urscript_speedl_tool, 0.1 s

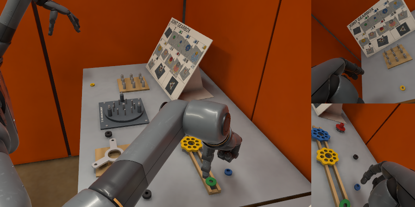R 157 467 475, 0 100 -1, 67 0 74, 49, tips 17 -1 124, 27 85 121, 6 44 75, -13 40 67. L -405 301 1116, 0 100 0, -86 0 -51, 96, tips 17 13 122, 29 -106 123, 6 -107 125, -18 -107 121. Base. Camera 559, 0 52 85, 100 0 0

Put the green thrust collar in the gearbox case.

speedl(in_tool([0.006, -0.002, 0.080, 0.00, 0.00, 0.00]), a=5) # right
rq_move(168) # right
set_thumb([0.001, 0.050, -0.061]) # right
set_index([-0.003, -0.026, -0.004]) # right
set_middle([0.000, 0.000, 0.000]) # right
set_ring([0.000, 0.000, 0.000]) # right
speedl(in_tool([0.000, 0.000, 0.000, 0.00, 0.00, 0.00]), a=5) # left
rq_move(0) # left
set_thumb([0.000, 0.000, 0.000]) # left
set_index([0.000, 0.000, 0.000]) # left
set_middle([0.000, 0.000, 0.000]) # left
set_ring([0.000, 0.000, 0.000]) # left
set_base([0.000, 0.000, 0.00])
